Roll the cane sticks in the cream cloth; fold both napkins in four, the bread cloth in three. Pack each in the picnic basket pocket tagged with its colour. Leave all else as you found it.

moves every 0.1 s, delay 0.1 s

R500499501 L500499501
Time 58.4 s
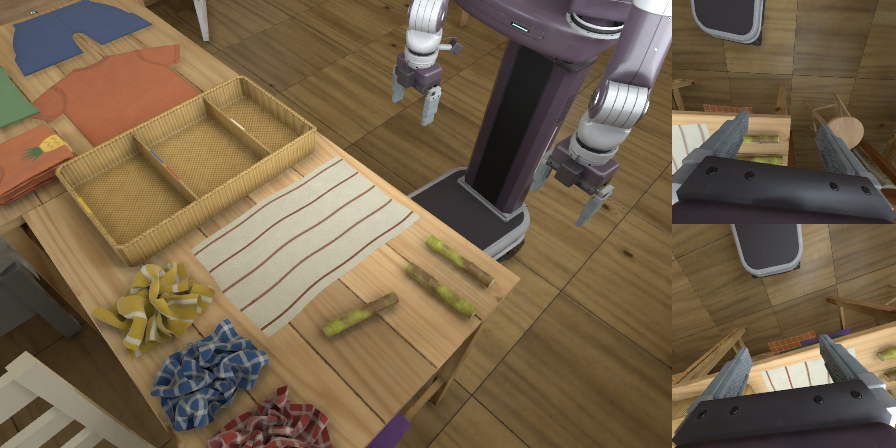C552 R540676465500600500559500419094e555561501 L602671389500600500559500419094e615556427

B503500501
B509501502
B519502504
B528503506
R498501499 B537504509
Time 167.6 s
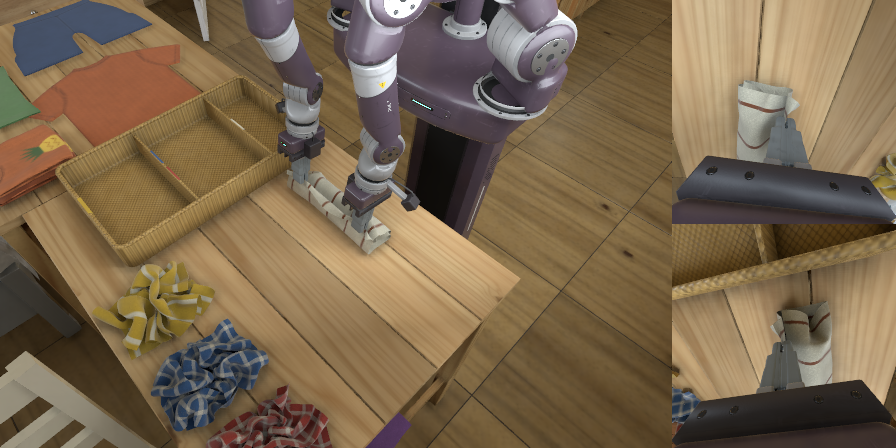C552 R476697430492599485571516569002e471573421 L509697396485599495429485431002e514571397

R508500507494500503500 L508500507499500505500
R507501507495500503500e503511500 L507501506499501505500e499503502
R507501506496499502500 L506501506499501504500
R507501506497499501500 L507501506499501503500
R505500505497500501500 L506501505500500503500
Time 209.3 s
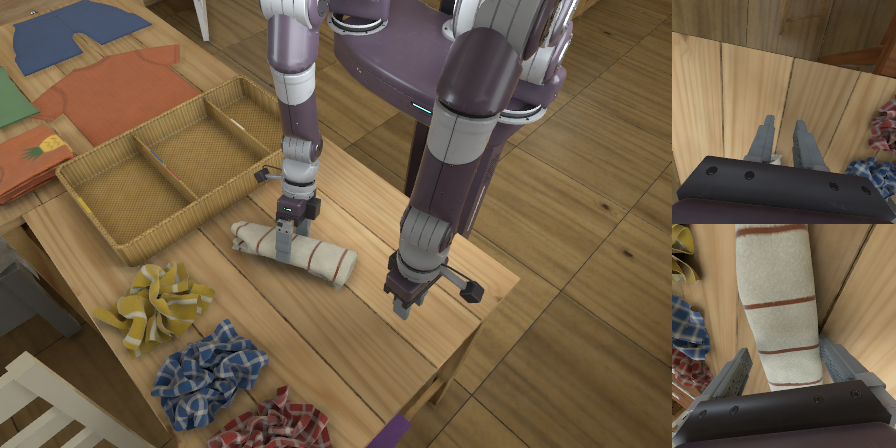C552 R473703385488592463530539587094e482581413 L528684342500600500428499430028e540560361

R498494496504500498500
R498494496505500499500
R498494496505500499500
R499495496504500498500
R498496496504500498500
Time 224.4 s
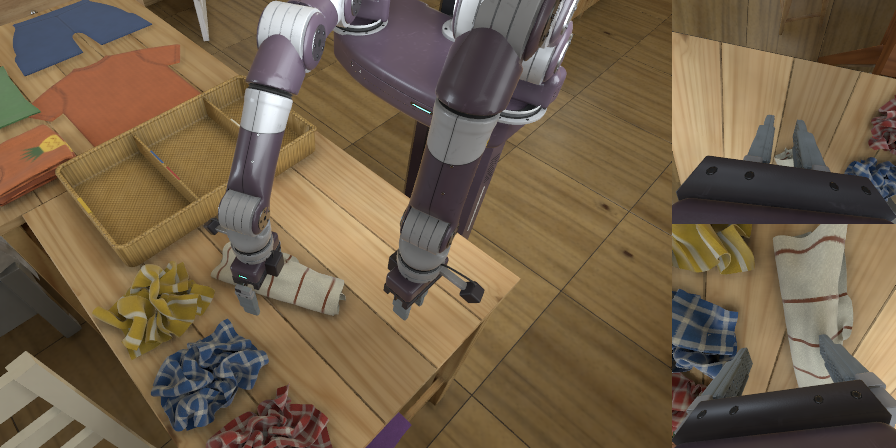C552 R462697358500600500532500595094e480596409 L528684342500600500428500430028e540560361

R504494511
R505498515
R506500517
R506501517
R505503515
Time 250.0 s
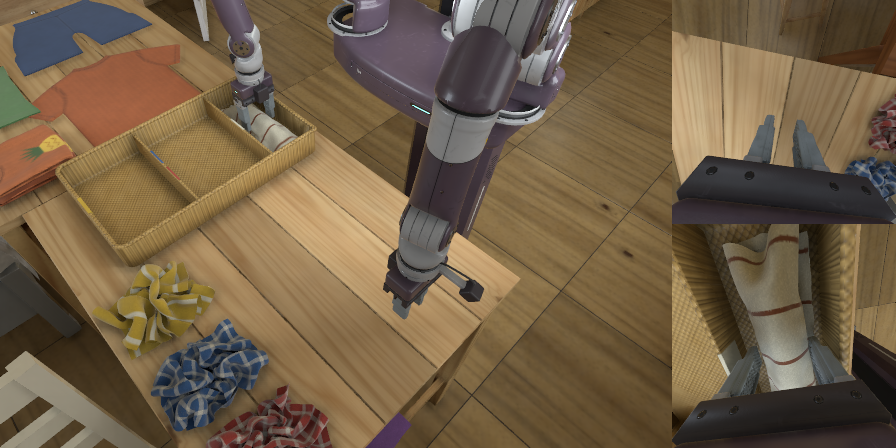C552 R444701487500600500572500570067e438574487 L528684342500600499428500430028e540560360

R500484500
R500484500
R501484500
R501484499
R501484497
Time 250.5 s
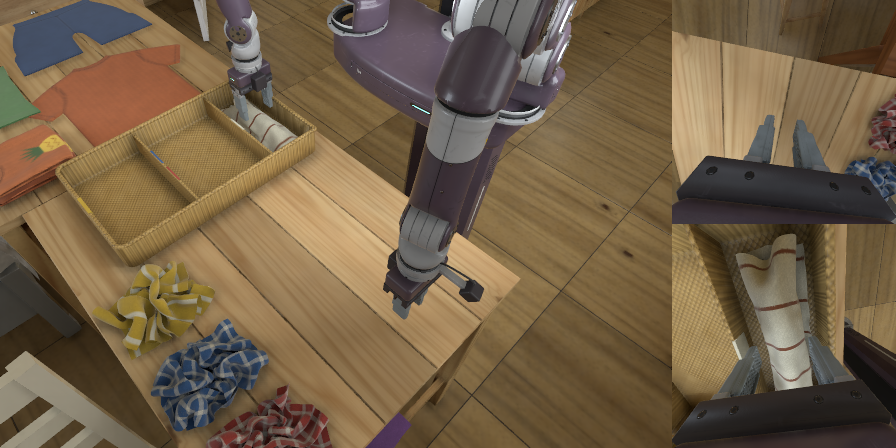C552 R443693486500600500572500570067e442566487 L528684342500600499428500430028e540560360

R500484491
R501484484500500500493
R501484477
R501484472500500500495
R500485470
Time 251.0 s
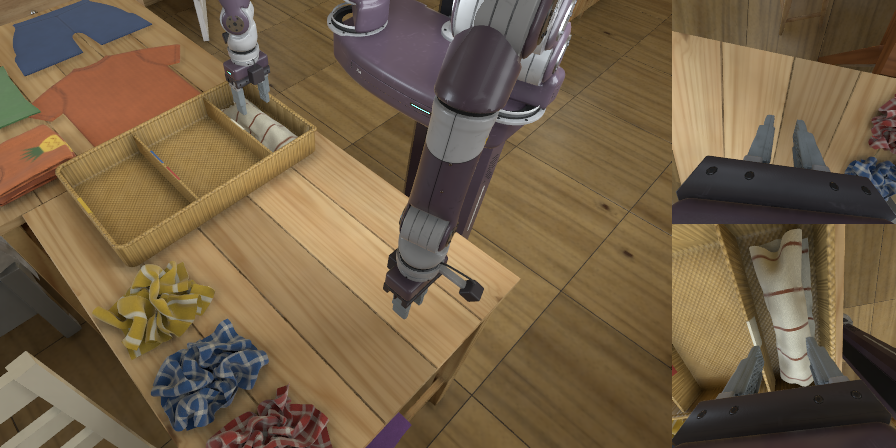C552 R444684480500600500572500570060e447557480 L528684342500600499428499430028e540560360

R500485470500500500495
R499485472e506487476 Le500500501
R499486473e504487478 Le500501502
R499489479499500499500e506491485
R499492487e507495493
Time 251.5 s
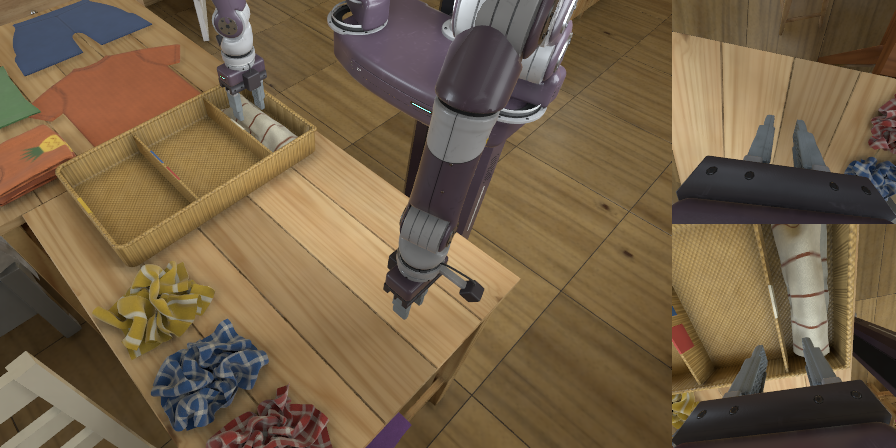C552 R444677464500600501572500569050e452550466 L528684342500600499428500430028e540560361

R499495495
R499497499
hold
hold
R500500495500502501500
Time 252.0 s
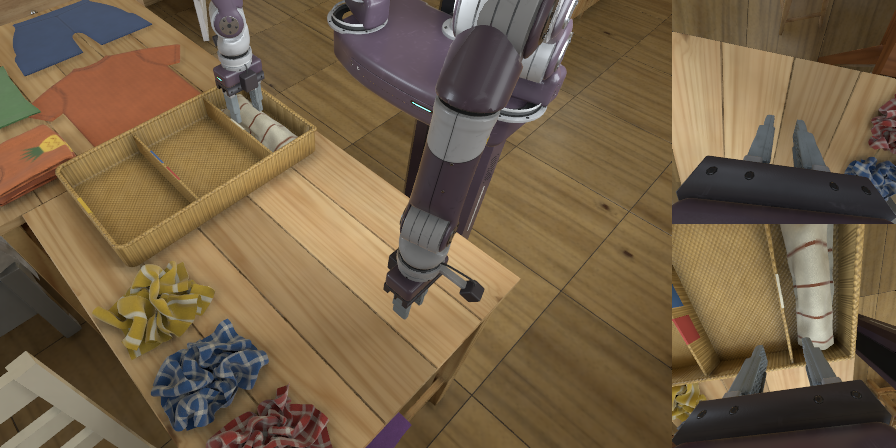C552 R444675461501600500572500570050e453549465 L528684342500600499428499430028e540560361

R501500488500505501500
R502500479499508501500
R502500470498512501494
R502501462497515501500
R503501456497517500500
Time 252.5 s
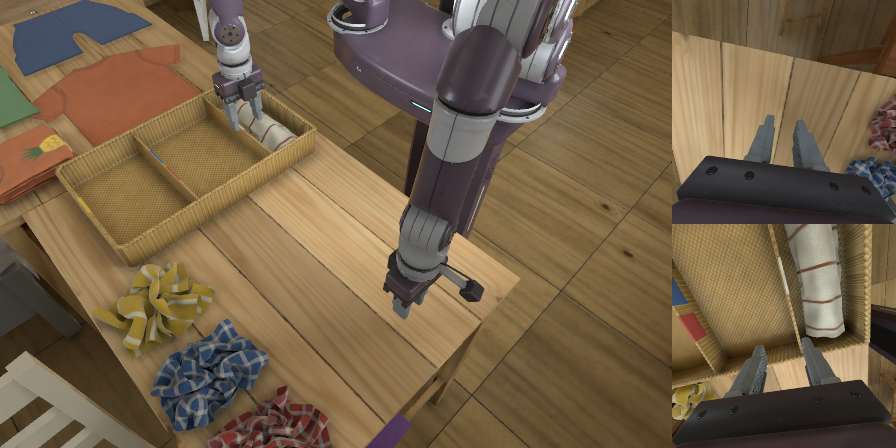C552 R444676452499600499580502560044e455550458 L528684342500600499428499430028e540560361

R503501454497518500500
R501501453497518501494
R500501453497518501500
R500500453496518501500
R501500454496518502500
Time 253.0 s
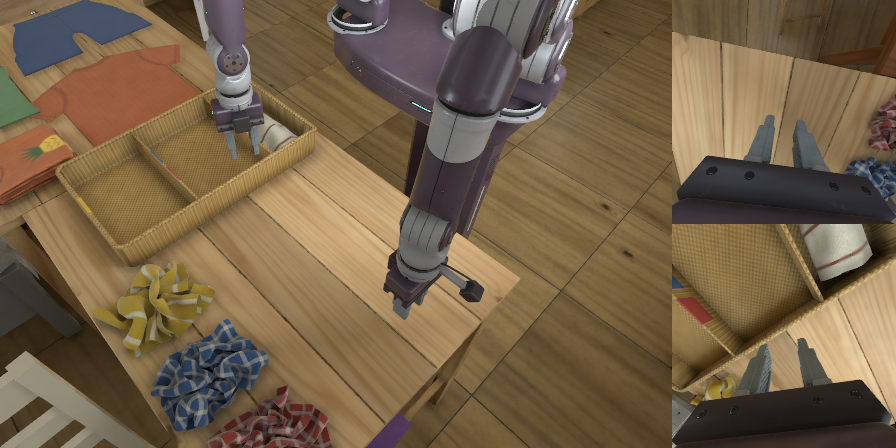C552 R446678428497600495595505531038e461553443 L528684342500600499428499430028e540560361

R502500454497519502495
R501500453497519501500
R501501454496518501500
R501503455496517501500
R501505456496517501496
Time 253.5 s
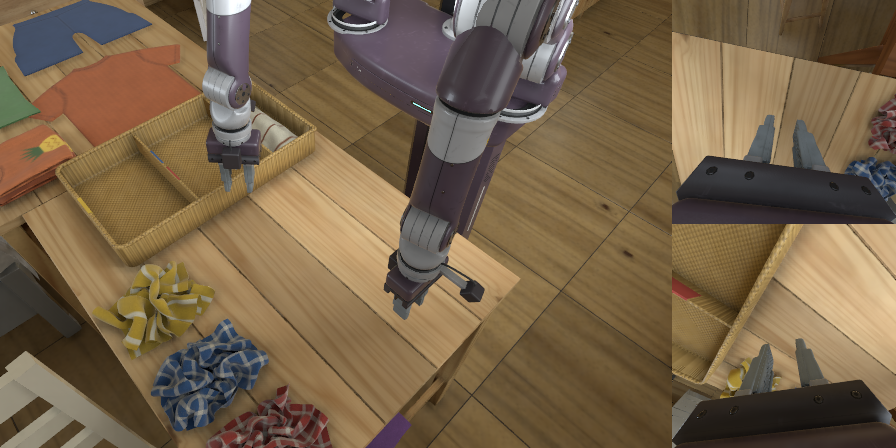C552 R446678404492599492600508498033e468558431 L528684342500600499428499430028e540560361

R500506459496516501500
R499507462496515500500
R497509464495514500500
R496511465495514500500
R496511466495514501500
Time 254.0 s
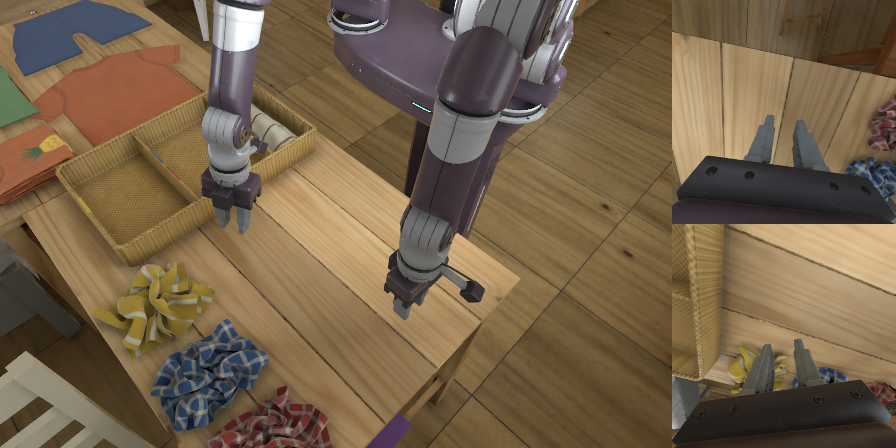C552 R446682382488599489595508468029e472568422 L528684342500600499428499430028e540560361

R496511466495514501500
R496511466495513500500
R496511465495513500500
R496511465495513501500
R496511467495513501500
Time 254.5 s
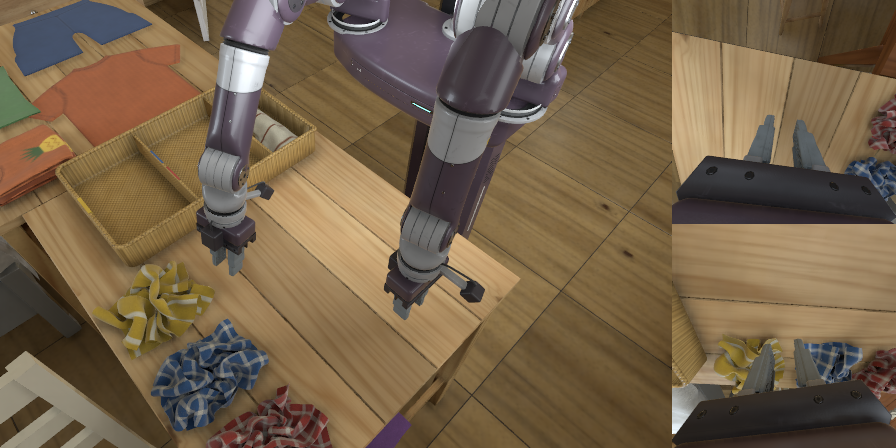C552 R445689363485598485583504445029e474582414 L528684342500600499428499430028e540560361

R496512470495512501500
R496513475496510500497
R496514483497507500500
R496515488498504500500
R497514494
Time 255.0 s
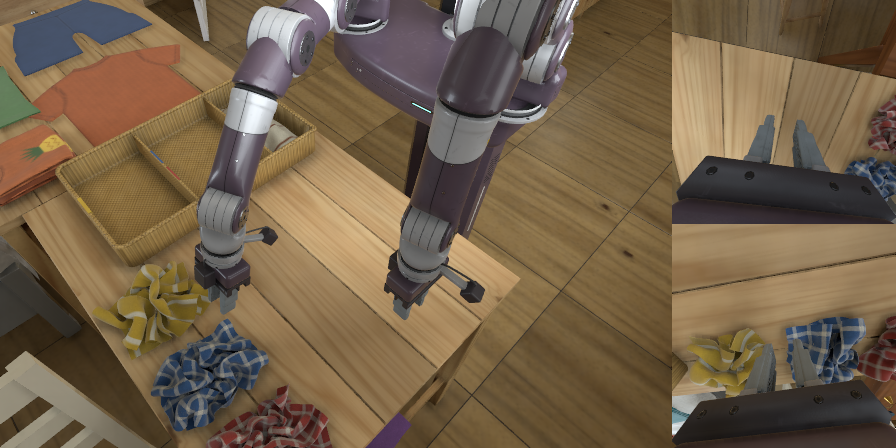C552 R443696348482597483571501429026e476601410 L528684342500600499428499430028e540560361

R497512498499500501500
R498509499
R499506501
R500502501499500500500
hold
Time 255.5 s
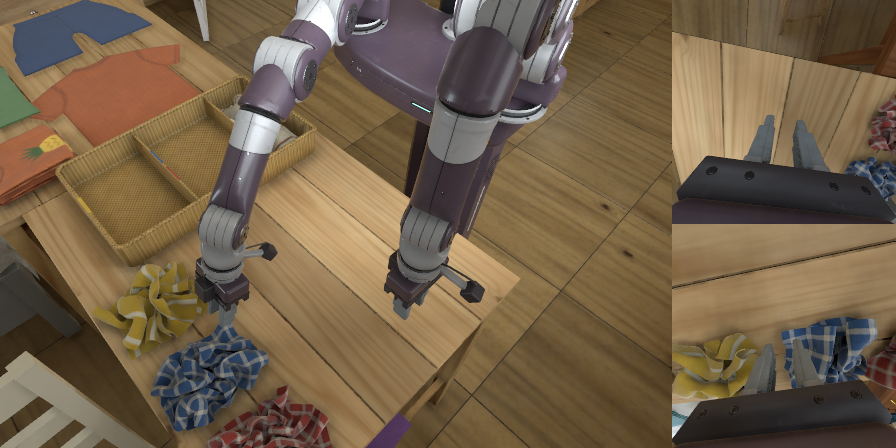C552 R442702345481597483570501428026e476611411 L528684342500600500428499430028e540560361

hold
hold
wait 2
R499498503
hold
hold
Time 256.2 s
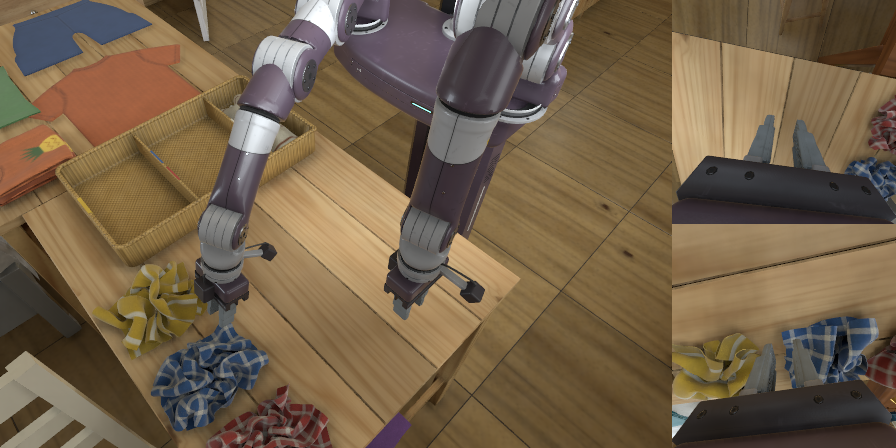C552 R442702345481597482570500428026e476611411 L528684342500600500428499430028e540560361

hold
R501502501
R500504500
R499507498
R499509497
